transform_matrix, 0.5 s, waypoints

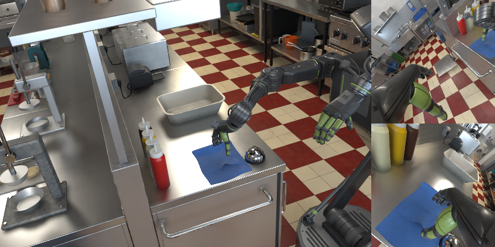R 645 -110 994, 11 6 -99, 17 -98 -4, 80, tips 15 -1 124, 21 94 125, 4 94 125, -13 95 122, -28 95 107. L 422 273 1229, 0 0 -100, -100 0 0, 96, tips 15 12 123, 21 -106 124, 4 -106 125, -13 -107 122, -28 -104 102. Camera 1050 969 1836, -20 -83 -52, -94 31 -12
right matrix: 0.979 0.167 0.113 0.645 0.161 -0.985 0.064 -0.110 0.122 -0.045 -0.992 0.994; gripper: 0.080; thumb: 0.015 -0.001 0.124; index: 0.021 0.094 0.125; middle: 0.004 0.094 0.125; ring: -0.013 0.095 0.122; little: -0.028 0.095 0.107
left matrix: 0.002 -1.000 -0.002 0.422 -1.000 -0.002 -0.001 0.273 0.001 0.002 -1.000 1.229; gripper: 0.096; thumb: 0.015 0.012 0.123; index: 0.021 -0.106 0.124; middle: 0.004 -0.106 0.125; ring: -0.013 -0.107 0.122; little: -0.028 -0.104 0.102

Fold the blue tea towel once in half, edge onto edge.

right matrix: 0.871 0.484 0.080 0.640 0.480 -0.875 0.067 -0.140 0.103 -0.020 -0.994 1.014; gripper: 0.079; thumb: 0.015 0.000 0.124; ring: -0.012 0.095 0.122; little: -0.027 0.095 0.107
left matrix: 0.002 -1.000 -0.001 0.423 -1.000 -0.002 0.001 0.272 -0.001 0.001 -1.000 1.230
